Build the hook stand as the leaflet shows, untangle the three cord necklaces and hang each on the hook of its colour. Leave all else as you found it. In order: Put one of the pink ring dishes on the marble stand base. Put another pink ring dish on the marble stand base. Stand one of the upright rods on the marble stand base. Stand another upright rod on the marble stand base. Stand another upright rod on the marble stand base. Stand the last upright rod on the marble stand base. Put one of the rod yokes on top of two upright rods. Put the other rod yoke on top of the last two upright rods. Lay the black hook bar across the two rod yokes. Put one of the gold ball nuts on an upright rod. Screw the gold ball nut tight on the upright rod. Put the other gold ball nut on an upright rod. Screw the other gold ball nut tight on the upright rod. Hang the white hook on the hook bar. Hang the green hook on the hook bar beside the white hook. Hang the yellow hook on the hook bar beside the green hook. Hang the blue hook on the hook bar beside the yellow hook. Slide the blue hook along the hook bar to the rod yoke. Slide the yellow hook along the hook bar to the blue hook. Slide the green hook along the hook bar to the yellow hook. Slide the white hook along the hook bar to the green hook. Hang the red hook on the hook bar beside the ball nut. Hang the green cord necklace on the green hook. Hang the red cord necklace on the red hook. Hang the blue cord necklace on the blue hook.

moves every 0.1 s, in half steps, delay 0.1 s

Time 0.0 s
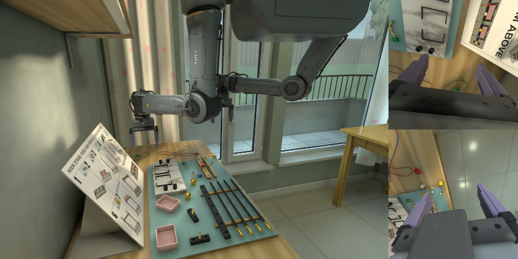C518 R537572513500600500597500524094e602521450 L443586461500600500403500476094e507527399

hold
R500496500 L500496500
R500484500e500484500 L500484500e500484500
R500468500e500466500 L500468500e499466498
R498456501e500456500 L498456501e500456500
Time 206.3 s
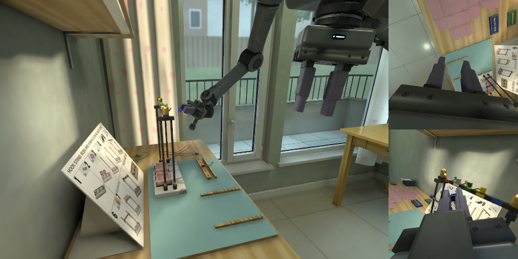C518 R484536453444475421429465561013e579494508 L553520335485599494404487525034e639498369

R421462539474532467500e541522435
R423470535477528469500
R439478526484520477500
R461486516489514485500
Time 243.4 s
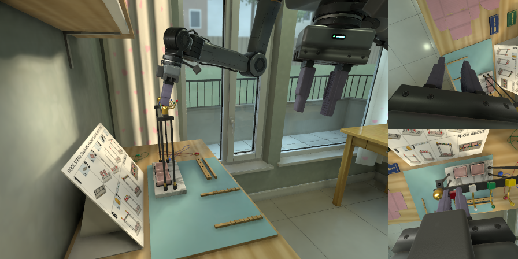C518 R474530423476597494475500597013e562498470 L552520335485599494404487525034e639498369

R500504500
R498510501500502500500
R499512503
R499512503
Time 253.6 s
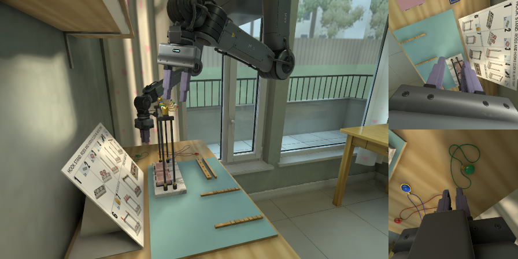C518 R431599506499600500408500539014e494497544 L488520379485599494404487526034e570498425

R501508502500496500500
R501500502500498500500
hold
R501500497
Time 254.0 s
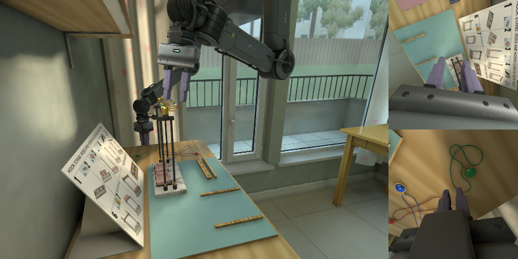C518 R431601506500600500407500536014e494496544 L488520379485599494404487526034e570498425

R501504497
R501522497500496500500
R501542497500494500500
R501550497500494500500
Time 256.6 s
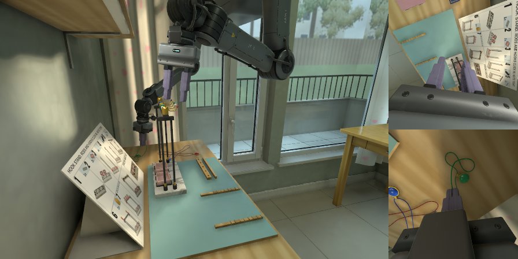C518 R425592505485599496406487531000e498495552 L488520379485599494404487526034e569498425

R472384500496500514500
R472382500496500514500
R477384500496500514500
R484386500496500514500
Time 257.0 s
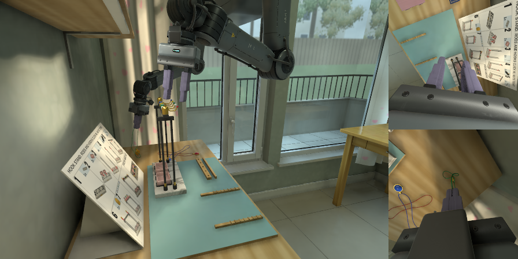C518 R420570505476597494407479532000e504495557 L488520379485599494404487526034e569498425

R490392499497500511500
R496414500498500508500
R498440501500500507500
R499470503
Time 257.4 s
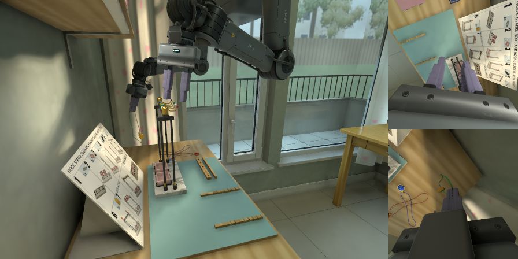C518 R418549505468594492409472532000e509497553 L488520379485599494404487526034e569498425

hold
R498498501
hold
hold
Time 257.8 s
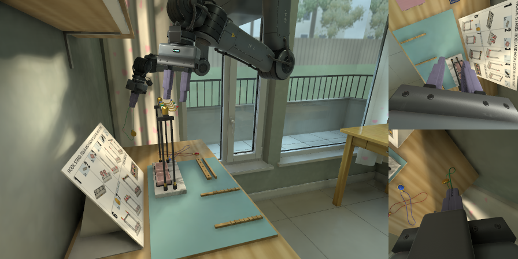C518 R418547505467594492410471532000e509497552 L488520379485599494404487526034e569498425

hold
hold
hold
hold
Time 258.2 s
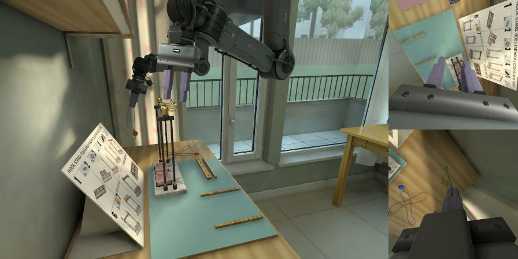C518 R418547505467594492410471532000e509497552 L488520379485599494404487526034e569498425

hold
hold
hold
hold
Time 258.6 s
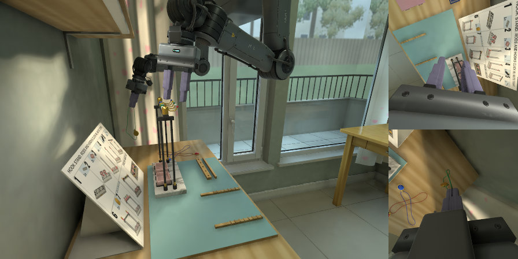C518 R418547505467594492410471532000e509497552 L488520379485599494404487526034e569498425

R500486500
R500472500
R499470498
R500478500
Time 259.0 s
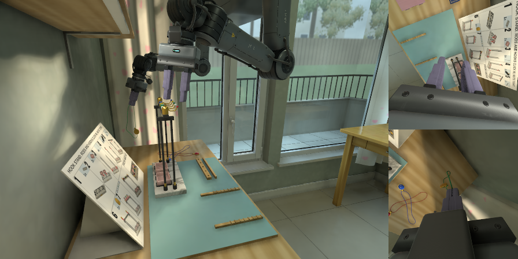C518 R418543505467594492410471532000e511499545 L488520379485599494404487526034e569498425

R500488500
R500496500
hold
hold
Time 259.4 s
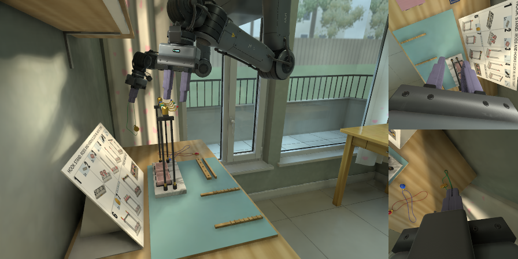C518 R418541505467594492410471532000e511499542 L488520379485599494404487526034e569498425

B497502499
B488508494
B476517487
B464525481
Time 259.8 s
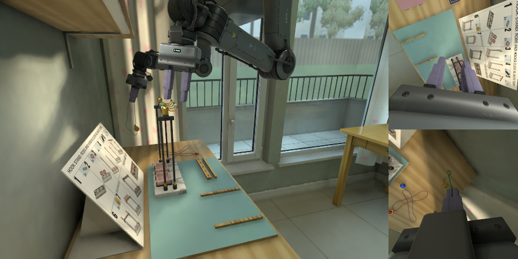C518 R424540506467594493410471534000e519499541 L492520379485599495405487528034e574498423

B457530478
B456531478
B461528480
B470521484
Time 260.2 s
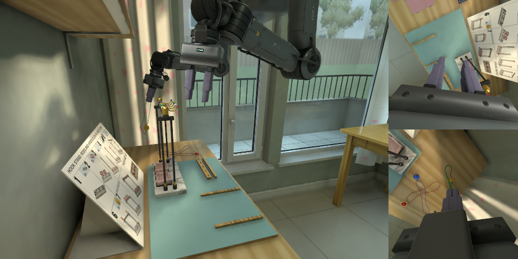C518 R446541507467594494412472539000e545499536 L506520376485599495407487533034e593498414

B482513490
hold
hold
hold
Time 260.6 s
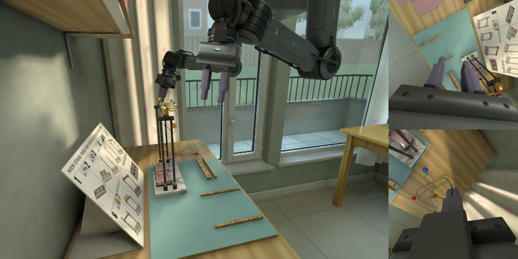C518 R455541508467594495413471541000e551499535 L512520375485599496408487536034e597498412

hold
hold
hold
hold
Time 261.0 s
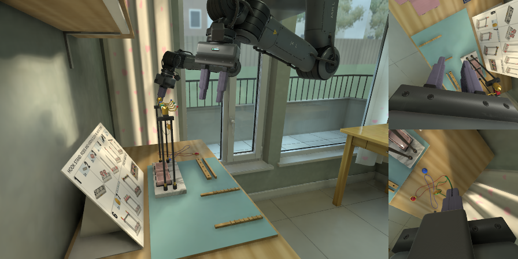C518 R454541508467594495413471541000e551499535 L511520375485599496408487536034e597498412

hold
hold
hold
hold
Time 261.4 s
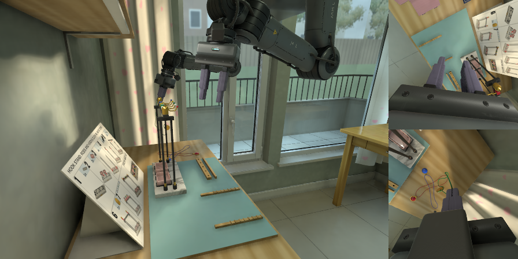C518 R454541508467594495413471541000e551499535 L511520375485599496408487536034e597498412

hold
hold
hold
hold
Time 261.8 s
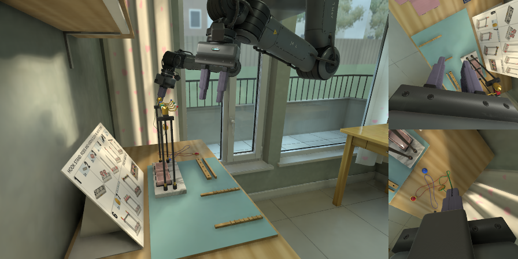C518 R454541508467594495413471541000e551499535 L511520375485599496408487536034e597498412

hold
hold
hold
hold
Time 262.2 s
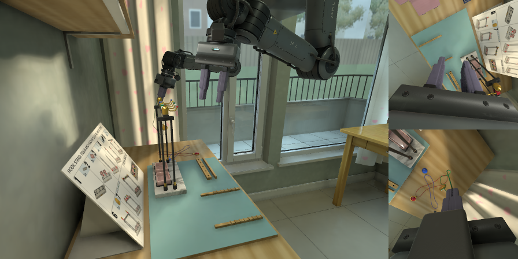C518 R454541508467594495413471541000e551499535 L511520375485599496408487536034e597498412

hold
hold
hold
hold
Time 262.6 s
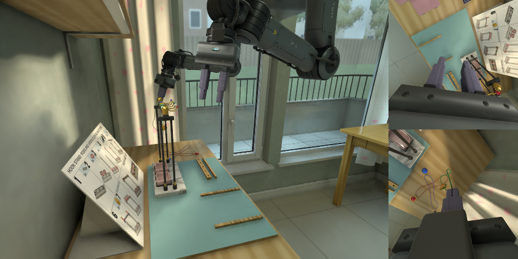C518 R454541508467594495413471541000e551499535 L511520375485599496408487536034e597498412

hold
hold
hold
hold
R510500494
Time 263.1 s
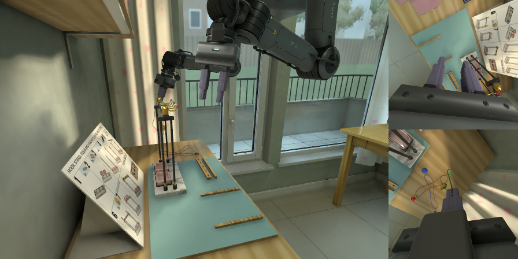C518 R454541508467594495413471541000e551499535 L511520375485599496408487536034e597498412

R520500486
R528502477496494505500
R534500471489488509500
R544498460485480514500
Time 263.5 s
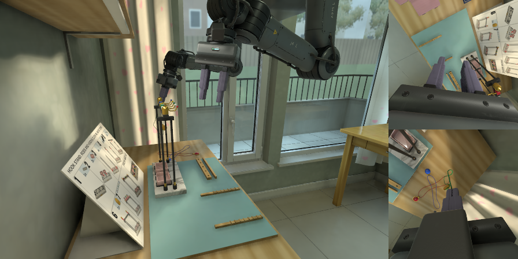C518 R460541503464593491413470538000e556498541 L511520375485599496408487536034e597498412

R550498443480474517500
R559496434481472516500
R564492423486472515500
R564490414495474512500
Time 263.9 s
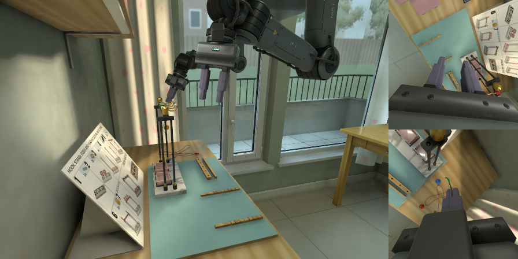C518 R471540491458587473410465526000e565491558 L511520375485599496408487536034e597498412

R557488411505476509500
R548482407513476506500
R540480410519478505500
R531480417527478503500
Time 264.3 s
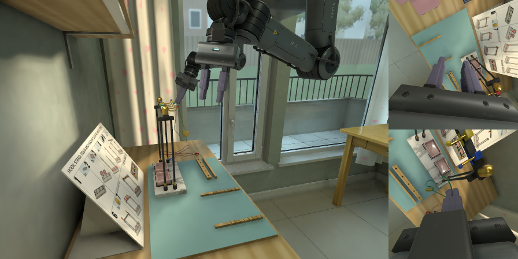C518 R483536469458586471410458504000e555491561 L511520375485599496408487536034e597498412

R522482427533478501500
R508482435532482502500
R496482442528486500500
R487484450520490495500
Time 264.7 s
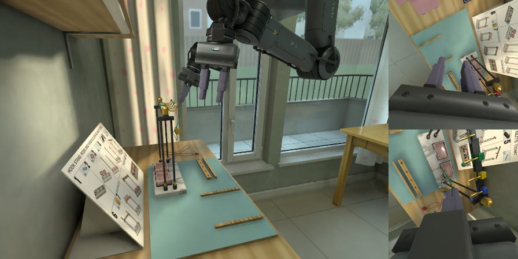C518 R485533456459590485411457484000e530492549 L511520375485599496408487536034e597498412

R481488455511494491500
R475492468507498489500
R471494478505498488500
R472496484503500489500
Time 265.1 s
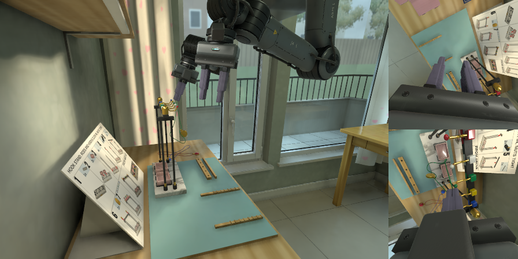C518 R481530448466594492409466477000e533497533 L511520375485599496408487536034e597498412

R477498492503500489500
R478500494
R478502494501500497500
R484508496501500495500
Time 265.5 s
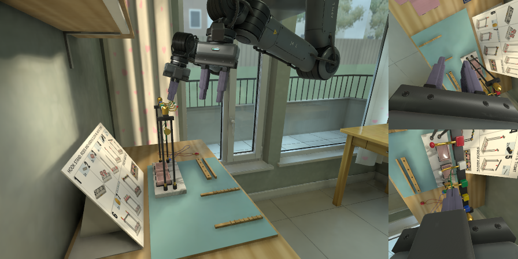C518 R475530445473596493407472476000e535498525 L511520375485599496408487536034e597498412

R495518499502500492500
R502522499502500492500
R500518500502502492500
R500510500
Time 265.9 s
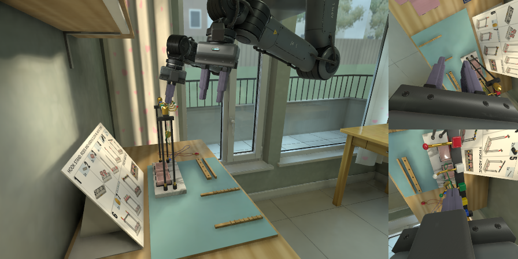C518 R474534445479598495406478476000e537499520 L511520375485599496408487536034e597498412

hold
hold
hold
R499500498500500500510
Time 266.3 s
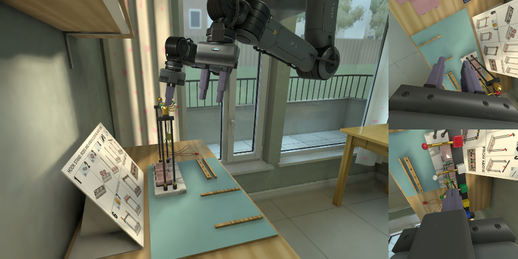C518 R474534445480598495405479476000e537499520 L511520375485599496408487536034e597498412

R498500501500500500509
hold
R500500500
hold
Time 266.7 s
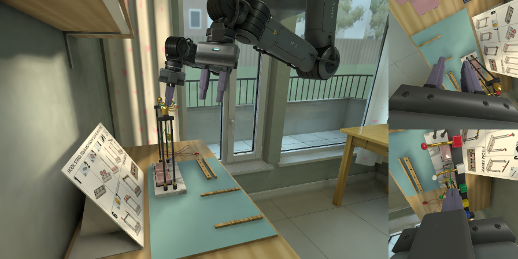C518 R474535445480598495405479476010e537499520 L511520375485599496408487536034e597498412

hold
hold
hold
hold
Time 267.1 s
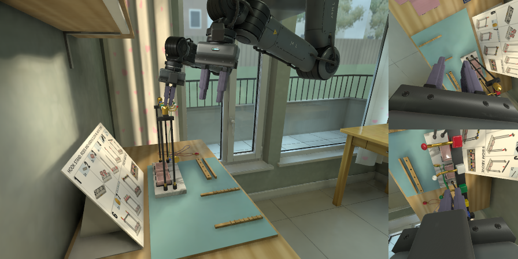C518 R474535445480598495405479476009e537499520 L511520375485599496408487536034e597498412

hold
R503480501
R504462502500498500506
R508462509500496500500
